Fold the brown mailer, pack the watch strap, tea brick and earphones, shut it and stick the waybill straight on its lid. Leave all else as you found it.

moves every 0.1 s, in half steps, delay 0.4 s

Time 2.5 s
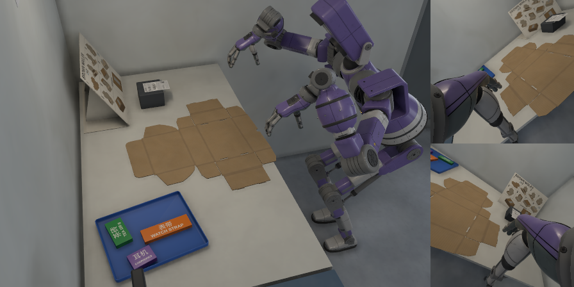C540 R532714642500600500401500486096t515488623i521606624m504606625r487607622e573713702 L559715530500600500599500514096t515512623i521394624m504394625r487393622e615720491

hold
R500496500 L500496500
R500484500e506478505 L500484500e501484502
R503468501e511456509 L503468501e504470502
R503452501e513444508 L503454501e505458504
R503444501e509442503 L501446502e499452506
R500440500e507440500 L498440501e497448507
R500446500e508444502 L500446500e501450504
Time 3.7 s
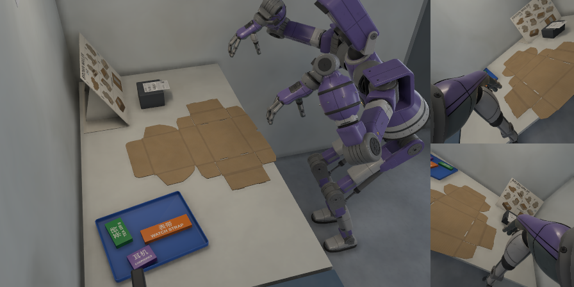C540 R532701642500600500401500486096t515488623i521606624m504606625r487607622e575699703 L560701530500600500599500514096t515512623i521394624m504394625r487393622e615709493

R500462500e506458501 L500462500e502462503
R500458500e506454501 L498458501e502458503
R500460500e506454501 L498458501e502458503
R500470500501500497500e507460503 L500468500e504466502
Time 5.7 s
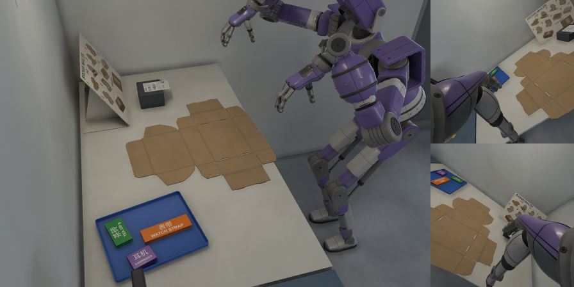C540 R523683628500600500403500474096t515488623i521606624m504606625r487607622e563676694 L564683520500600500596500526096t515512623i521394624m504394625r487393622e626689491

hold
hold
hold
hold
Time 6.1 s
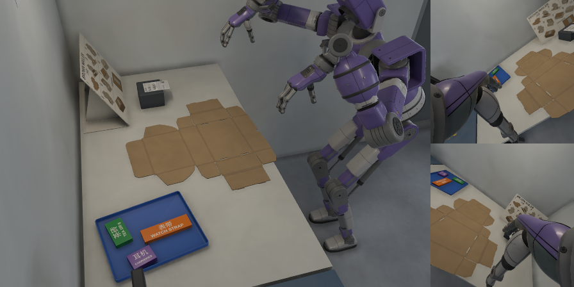C540 R524682628500600500403500474096t515488623i521606624m504606625r487607622e563676695 L565683520500600500596500526096t515512623i521394624m504394625r487393622e626689491

R499502496497500499500
R501508487492500496500
R503516473486498490500
R504522461479498483500e498514497
R506526449470500477500e496516491
R511528439463502472500e496524491
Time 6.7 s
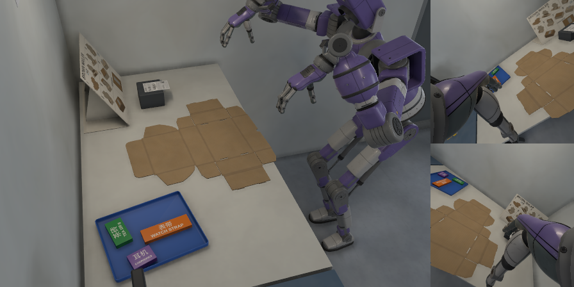C540 R524683627500600499403500474096t515488623i521606624m504606625r487607622e563676695 L564683520500600500596500526096t515512623i521394624m504394625r487393622e626689491

R515530426456504465500e496532491
R516528421450508457500e497534492
R517524415443510447500e498542490
R517514413438516439500e499548488
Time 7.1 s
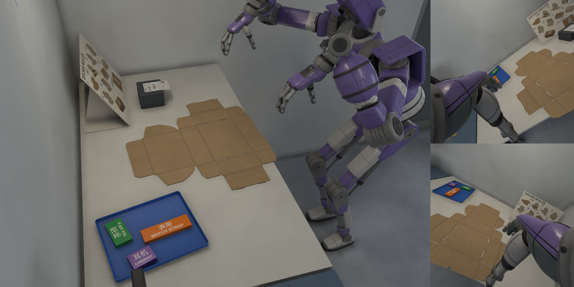C540 R526688616516596479404510473096t515488623i521606624m504606625r487607622e562681693 L564683520500600500596501526096t515512623i521394624m504394625r487393622e626689491

R512506412433522428500e501556484
R499496418430530417500e505558487
R483490429428534407500e509560489
R460488443427540395500e514564488
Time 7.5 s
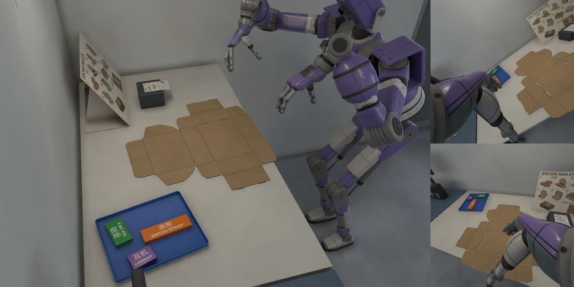C540 R530692597543570444410533471096t515488623i521606624m504606625r487607622e561689690 L564683520500600500596500526096t515512623i521394624m504394625r487393622e626689491

R432494462427546385500e518570487
R404506484426552376500e522572487
R383520506426554379500e524568488
R372522526430554395500e519548489
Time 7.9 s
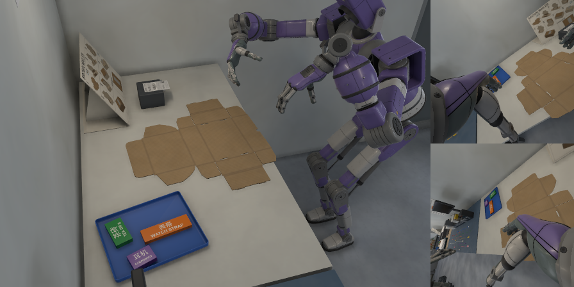C540 R527687581550501413436568464096t515488623i521606624m504606625r487607622e563701687 L564683520500600500596500526096t515512623i521394624m504394625r487393622e626689491

R363530544434558409500e512534489
R358548562443564418500e508522490
R359584578452568417500e508520490
R373624591461572415500e508516490
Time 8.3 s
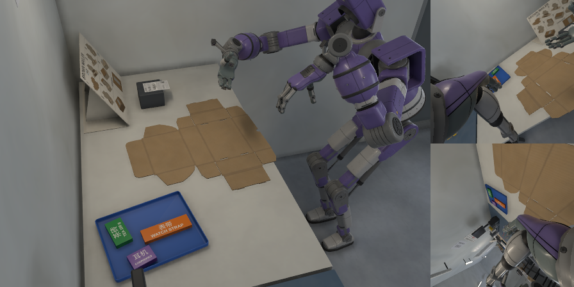C540 R503687581490437423481577439096t515488623i521606624m504606625r487607622e566713684 L564683520500600500596500526096t515512623i521394624m504394625r487393622e626689491

R395662602470574411500e506516491
R429690605479572407500e506516491
R464706606487568404500e503512491
R488676608493566410500e499504488
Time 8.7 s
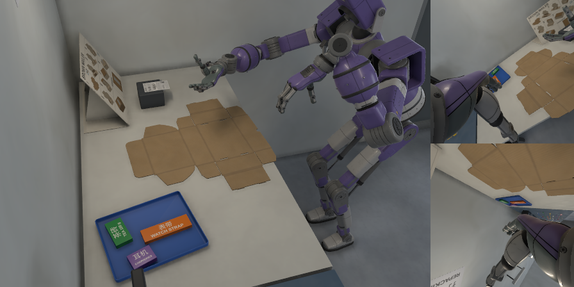C540 R476699595433437460489561422096t515488623i521606624m504606625r487607622e568717682 L564683520500600500596500526096t515512623i521394624m504394625r487393622e626689491

R494620614495564419500e489490488
R499556603491558428500e483478485
R507516583478558433500e478474479
R514490544454564442500e478480464
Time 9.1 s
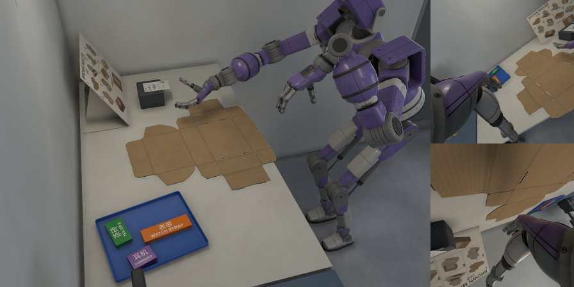C540 R462743622401497515486558420096t515488623i521606624m504606625r488607622e569721679 L564683520500600500596500526096t515512623i521394624m504394625r487393622e626689491

R512476511439570457500e481490455
R512472489434572468500e486494451
R516480484438568470500e489496456
R520484479443564471500e491498460
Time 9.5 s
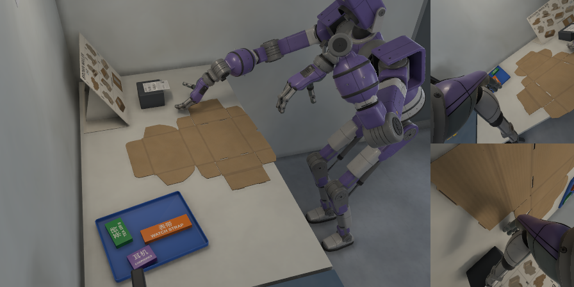C540 R464753639421540546482556419096t515488623i521606624m504606625r488607622e566717677 L564683520500600500596500526096t515512623i521394624m504394625r487393622e626689491

R521492478449558472500e494500463
R521494478455550473500e496498466
R523496477460544474500e497498471
R521498478467538474500e497498475
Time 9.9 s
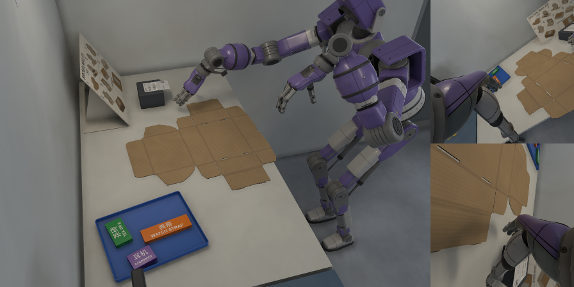C540 R470750637464581546446523419096t515488623i521606624m504606625r488607622e563716666 L564683520500600500596500526096t515512623i521394624m504394625r487393622e626689491

R518498480475530478500e496498481
R515498483480524482500e499498484
R512498486485518489500e498500490
R507498493490512492500e500500493
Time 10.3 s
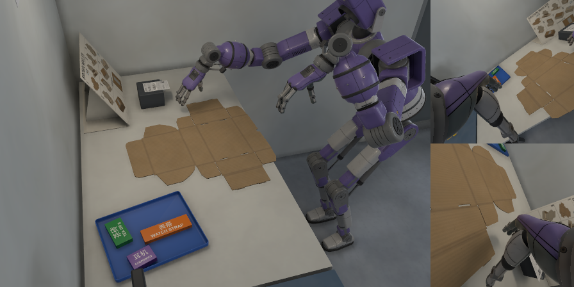C540 R475749632490595530427514433096t515488623i521606624m504606625r488607622e562716662 L564683520500600500596500526096t515512623i521394624m504394625r487393622e626689491

R503500498
hold
hold
L473532499499502498500e509498496
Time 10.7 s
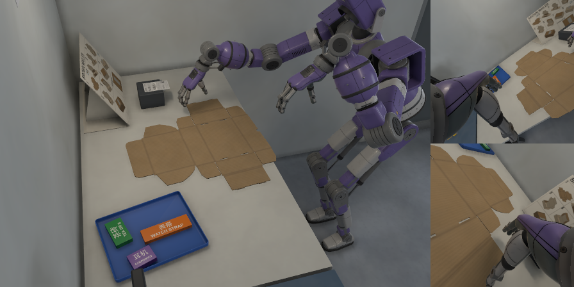C540 R478749628506599516418514444096t515488623i521606624m504606625r488607622e562716658 L564683520500600500596500526096t515512623i521394624m504394625r487393622e626689491

L446564499499506496500e519496492
L433580495498506494500e519494492
L435576491497506495500e500502500
R500502500499500498500 L437574493498506497500
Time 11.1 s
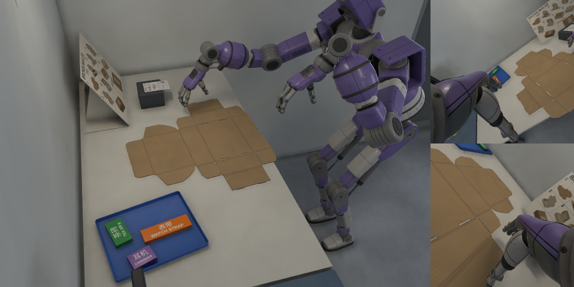C540 R479749628506599515418514444096t515488623i521606624m504606625r488607622e562716658 L563685520500600500597500526096t515512623i521394624m504394625r487393622e626689491

L433576495499508496500
L434572497498508497500
L433576498497508495500
L434576500497506495500
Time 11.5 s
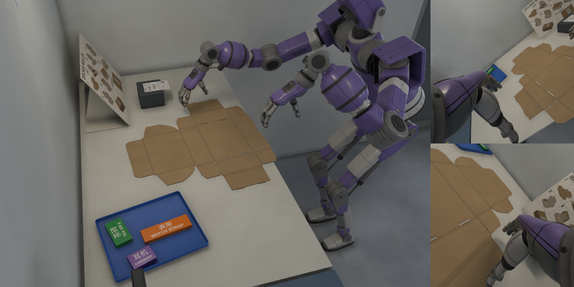C540 R479749628507599515418514444096t515488623i521606624m504606625r488607622e562716658 L550700519505600498598496521096t515512623i521394624m504394625r487393622e626690491

L433576498498506497500
L432580494498506497500
L430586490498506497500
L437586493498506497500
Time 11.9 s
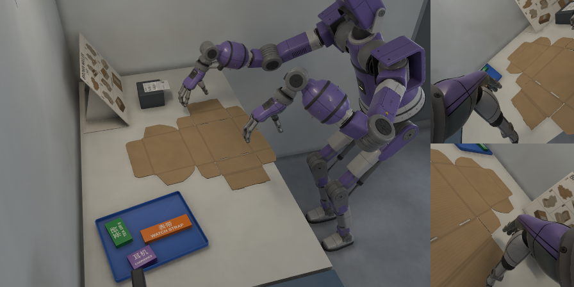C540 R478749628507599515418514444096t515488623i521606624m504606625r488607622e562716658 L538713518508600497598493517096t515512623i521394624m504394625r487393622e621694494

L450588498497508495500
L466594500497508495500
L478592500498506497500
L490562500
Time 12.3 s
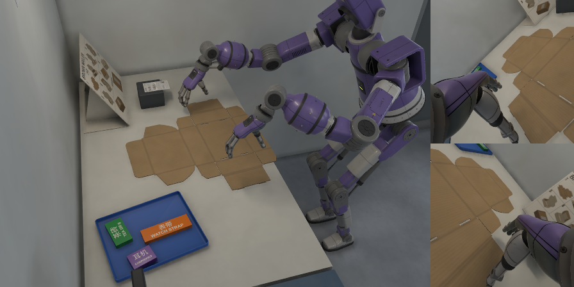C540 R478749628507599515418514444096t515488623i521606624m504606625r488607622e562716658 L525730517511599495599489513096t515512623i521394624m504394625r487393622e613700501

L497524499
L499504498498500501500
hold
L500500500
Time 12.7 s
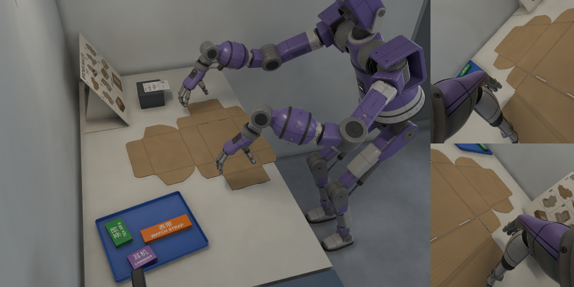C540 R478749628507599515418514444096t515488623i521606624m504606625r488607622e562716658 L518748517515599493599486508096t515512623i521394624m504394625r487393622e608707507

R500504500 L500502500
R500522500 L500522500
R498542501 L497542499
R498554504 L497556499
R502554503 L499556503
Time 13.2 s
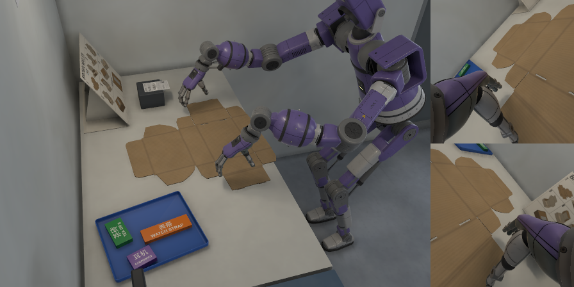C540 R478749628507599515418514444096t515488623i521606624m504606625r488607622e562716658 L518749516514599492599486508096t515512623i521394624m504394625r487393622e608707507

R517534493 L509536516500502500500
R534512489 L519514531
R560504499500502500500 L542504536
R580504517502504499500 L560502534501504497500
